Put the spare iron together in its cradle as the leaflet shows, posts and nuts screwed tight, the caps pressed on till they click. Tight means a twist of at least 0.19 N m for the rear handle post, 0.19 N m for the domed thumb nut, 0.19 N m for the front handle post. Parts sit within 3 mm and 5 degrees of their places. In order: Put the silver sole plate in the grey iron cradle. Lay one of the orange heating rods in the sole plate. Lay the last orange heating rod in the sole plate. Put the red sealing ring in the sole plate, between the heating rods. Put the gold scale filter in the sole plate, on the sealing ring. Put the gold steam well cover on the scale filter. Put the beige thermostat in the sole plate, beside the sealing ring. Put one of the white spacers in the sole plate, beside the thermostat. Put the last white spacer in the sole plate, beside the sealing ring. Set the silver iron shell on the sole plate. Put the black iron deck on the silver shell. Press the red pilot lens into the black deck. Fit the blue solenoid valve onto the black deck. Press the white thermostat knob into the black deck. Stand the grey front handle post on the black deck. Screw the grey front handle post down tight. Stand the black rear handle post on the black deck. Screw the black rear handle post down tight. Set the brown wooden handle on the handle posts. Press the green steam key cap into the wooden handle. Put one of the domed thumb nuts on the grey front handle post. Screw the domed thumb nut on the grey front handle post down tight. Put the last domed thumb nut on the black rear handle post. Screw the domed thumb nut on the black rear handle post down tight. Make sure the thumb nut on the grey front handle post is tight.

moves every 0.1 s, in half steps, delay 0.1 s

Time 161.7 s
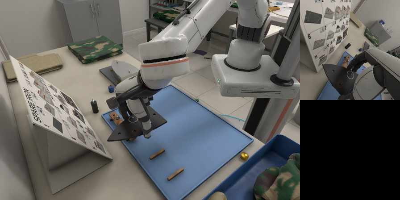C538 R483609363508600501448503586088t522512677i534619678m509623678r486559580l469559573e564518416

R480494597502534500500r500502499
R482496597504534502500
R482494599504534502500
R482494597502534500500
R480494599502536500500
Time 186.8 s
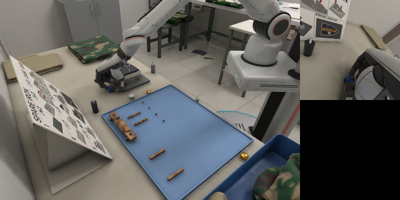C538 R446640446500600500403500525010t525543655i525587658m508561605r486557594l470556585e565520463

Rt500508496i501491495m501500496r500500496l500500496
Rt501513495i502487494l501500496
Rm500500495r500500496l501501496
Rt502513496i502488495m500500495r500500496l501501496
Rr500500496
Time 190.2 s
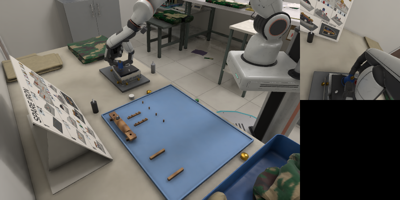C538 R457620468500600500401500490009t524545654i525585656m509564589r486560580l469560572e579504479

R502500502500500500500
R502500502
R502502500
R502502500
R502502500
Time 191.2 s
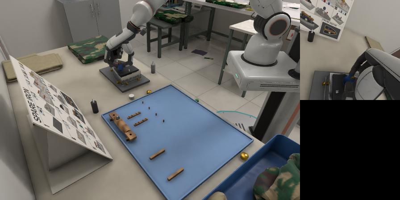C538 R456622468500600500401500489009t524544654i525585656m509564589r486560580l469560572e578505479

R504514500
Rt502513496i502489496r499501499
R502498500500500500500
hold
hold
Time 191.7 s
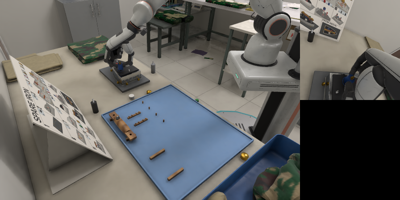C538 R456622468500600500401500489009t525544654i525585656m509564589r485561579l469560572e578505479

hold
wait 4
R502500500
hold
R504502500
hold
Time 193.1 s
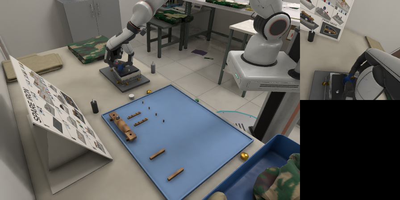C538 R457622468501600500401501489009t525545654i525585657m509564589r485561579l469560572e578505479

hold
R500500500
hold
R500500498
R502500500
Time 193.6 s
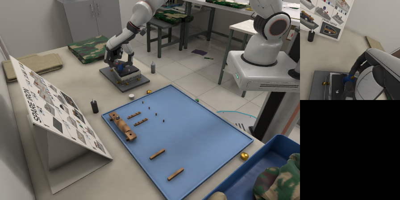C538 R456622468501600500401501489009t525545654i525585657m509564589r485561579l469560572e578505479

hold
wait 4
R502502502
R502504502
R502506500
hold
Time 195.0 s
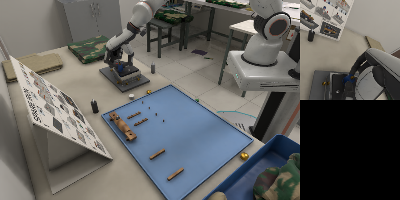C538 R456623468500600500401500489009t525544654i525585656m509564589r485561579l469560572e577505479

R504512500
R504514500
hold
R504516500
R504514500
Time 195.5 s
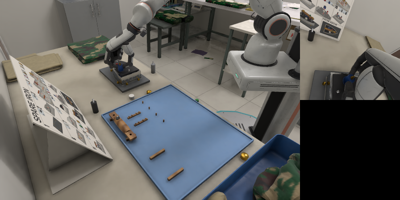C538 R456623468500600500401500489009t525544654i525585656m509564589r485561579l469560572e577505479

hold
hold
R502498500500500500500
hold
hold
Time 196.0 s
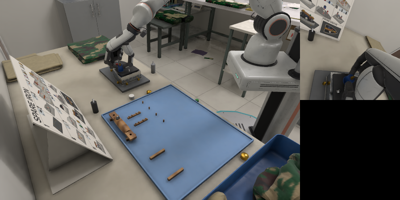C538 R456623468500600500401500489009t525544654i525585657m509564589r485561579l469560572e577505479

hold
R502498500
hold
hold
Rt503513495i502488494
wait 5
Rt501507498i501494498
Rt500501500i500499500
Rt500499500i500501500
Rt500498500i500501500
Ri500502499
Rt501498500i500502500
Rt500496500i499503500
Rt500497500i500502500
Rt499500500i500503500m500498507r500498506l501498505
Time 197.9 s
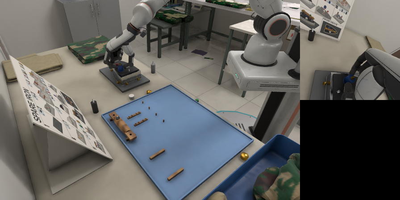C538 R457623468500600500401500489016t525540655i525590657m509564589r485561579l469560572e577505479

Rt500502500m500497510r500498505l500498504
R504486500m500498511r500498509l501497508
R506468494500496500500m500500508l500500505
R513460471500488500500m500500506r500500505l500501504
R527466437500478500500r500500503l501500502
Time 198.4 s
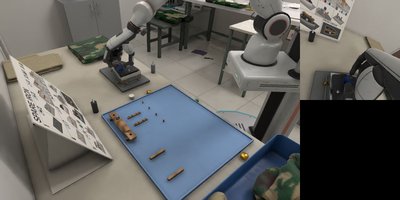C538 R457619467500600500401500487015t525541655i525592657m509562603r485558589l469557581e580503478

R538484412500472500500r500500503l501500502
R538498402500470500500l501499502
R538518404498470498500r500499502
R538534410498470498500
R535556423498470500500l501499501
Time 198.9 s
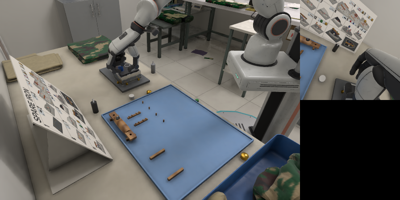C538 R467619442500600501408501461014t525541655i525592657m509561605r486557593l469556584e583501472

R524572443498470500500
R515574467498476500500
R509560486496486500500
R504538498496492500500
R500516502
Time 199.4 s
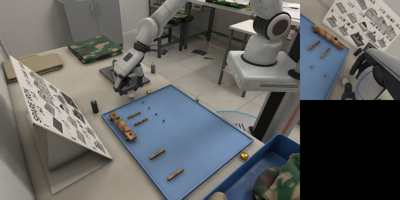C538 R472636431501600501418501443015t525541655i525592657m509561605r486557594l470555584e575508469

R500502502
R502498502
hold
R502500502t499498500i499502499
R502504502
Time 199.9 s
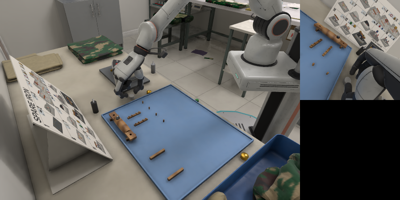C538 R472638431501600500419500442015t525541655i525592657m509561605r486557594l470555584e575508469

R504510502
R504510502t500499500i500501500
R502510502
R502510502
R502508502
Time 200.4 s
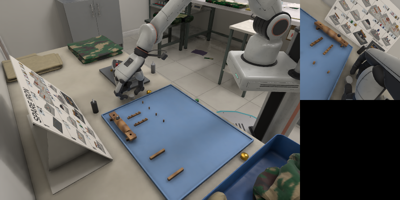C538 R472641431501600500419501442018t524539654i524595656m509561605r486557594l470555584e573510469

R502504502
R500502502
hold
R502498500
hold
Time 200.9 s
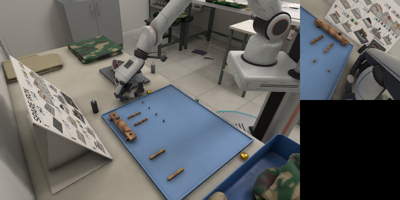C538 R472642431501600500419501442018t524538655i524595656m509561605r486557594l470555584e573510469

hold
Rt500506500i500496500
hold
Ri500495500
Ri500495500
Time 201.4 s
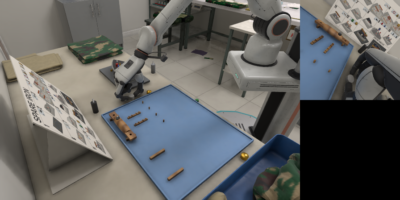C538 R472642431501600500419500442011t524544655i525591656m509561605r486557594l470555584e573510469

hold
Rt500497500i500499500
Rt500500499i500499499r500500499l500500499
Rt501503498i501497498m500500496r500501496l500501497
Rt501506498i501493498m500499495r500500496l501500496
Ri501494498m500500495r500500496l501501496
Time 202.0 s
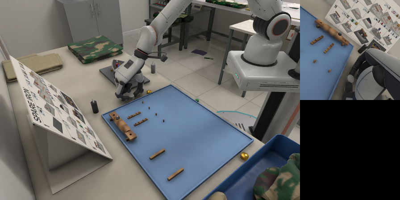C538 R472642431501600500419500442009t524544654i525587656m509561602r486557591l470556582e573510469

Rm500500495r500500496l501501496
Rt501506499i501495498m500500495r500501496l501501497
Rm500500496r500501496l500501497
Rm500500496r500501496l500501497
Rm500500496r500501496l500501497
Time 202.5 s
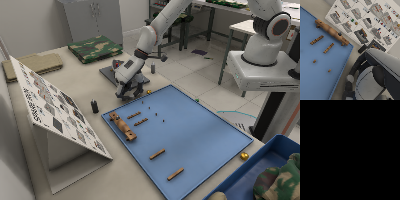C538 R472642431501600500419500442008t525545654i525586656m509561595r486558585l470558577e573510469

R502482504
R500454506t500505498i501494498m500501497r500501497l500501497
R497430520
R496418542m500502498r499502498
R493422568
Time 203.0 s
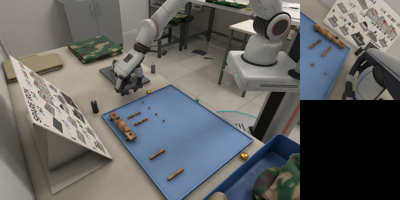C538 R471631434500600500419500442008t524545654i525586656m509562590r486559580l469559572e579505472

R488434586
R486448595
R484456601
R486464603
R486470603
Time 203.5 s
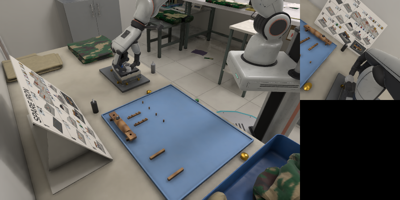C538 R467616458500600500419500442009t524545654i525586656m509563589r486560580l469559572e582502482

R486488601
R486514593
R489534572500498500500
R496542536
R501534512502500500500
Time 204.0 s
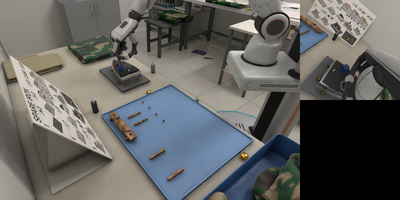C538 R463618481500600499419500441009t524545654i525586656m509563589r486560580l469559572e577506490

R502514502
hold
R502498500
hold
R500502500
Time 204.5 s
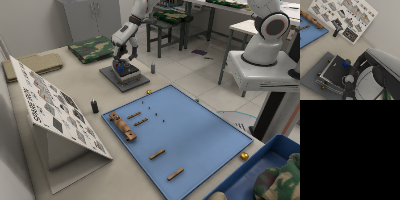C538 R463621482500600500419500441009t524545654i525586656m509563589r486560580l469559572e576507490

R500504498
R500506498
R500506500
R502506500
R502504500
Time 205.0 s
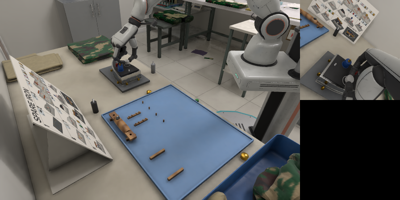C538 R463623482501600500419500441009t524545654i525586656m509563589r486560580l469559572e575508490

hold
R502502500
R502504500
R502506500
R502506500
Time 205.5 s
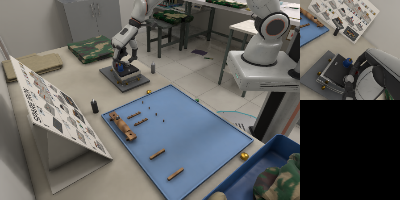C538 R463625482501600500419500441009t524545654i525586656m509563589r486560580l469559572e575508490

R502504500
R502504500
hold
R502504500
R502506500
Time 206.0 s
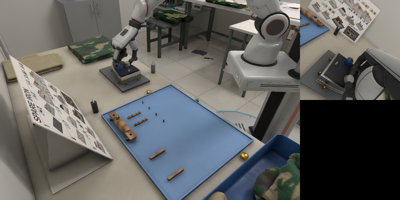C538 R463626482500600500419500441009t524544654i525586656m509563589r486560580l469559572e574509490

R502508500
R502498500
hold
hold
hold
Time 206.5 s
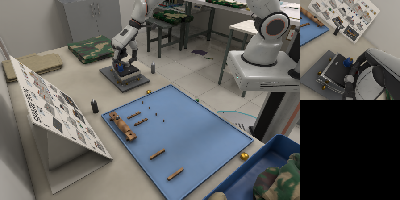C538 R463625482500600500419500441011t524543654i526586656m509563589r486560580l469559572e574509490

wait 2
Rt501506498i500496498m500501500r500501499
Rt500503499i500498499r500501500
Rt500499500i501500500m500499500r500499500
Ri500501500m500499500r500499500
Rt500498500i500502500
Rt500498500i499502500
Rt500497500i500503500
Ri500502500
Rt501500500i500502500m500500503r500500502l500499502
Rt500501500i499502500m500499508r500497504
Rm500499508r500498508l501498507
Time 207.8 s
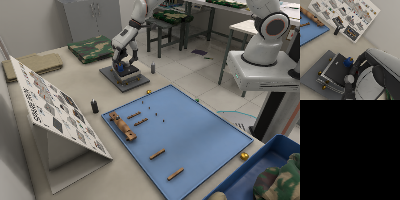C538 R463626482500600500419500441015t524540654i525591656m509563591r486559581l469559573e574509490

R504478502m500500508l501499505
R508452502500496500500m500500505r500501505l500500504
R536444510500488500500m499500505r500500503l500500502
R571456519500480500500m499500504r500500503l500500502
R595474524500476500500r500500503l501500502
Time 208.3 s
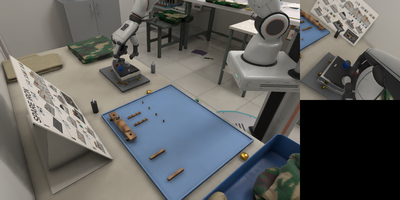C538 R468617483500600500423500436015t524541654i524592656m509562602r486557590l469557580e582503491

R603488524500472498500m500500502r500500503l501500502
R603506524498472496500m500500502l500500502
R595522522498474496500r500500502l500499502
R571534515498480496500
R540540508500488496500l501499501
